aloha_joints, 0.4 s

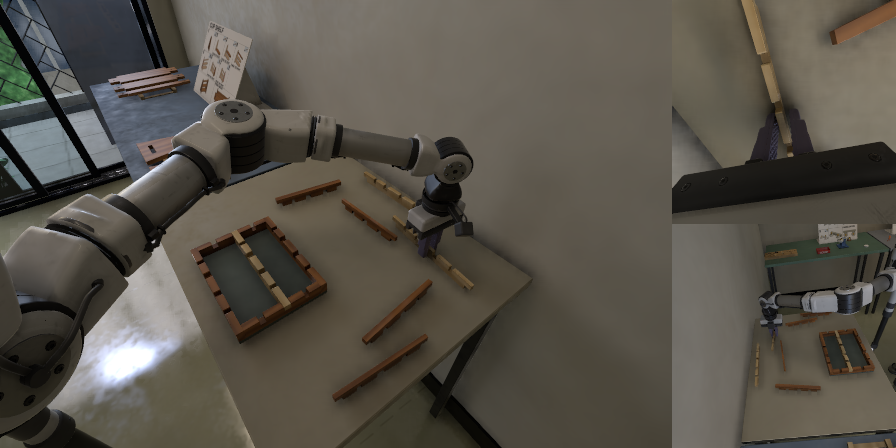R joints -35 95 104 74 82 78 60, 855 -15 17, 0 0 -100, -99 14 0, 16. Torso joints 608. Base. Camera 391 -282 542, 46 59 -67, 78 -62 -1
[-0.604, 1.652, 1.811, 1.294, 1.423, 1.362, 1.048, 0.15, 0.608, 0.000, 0.000, 0.000]

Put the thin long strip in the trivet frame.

[-0.605, 1.656, 1.808, 1.296, 1.420, 1.366, 1.047, 0.00, 0.608, 0.000, 0.000, 0.000]
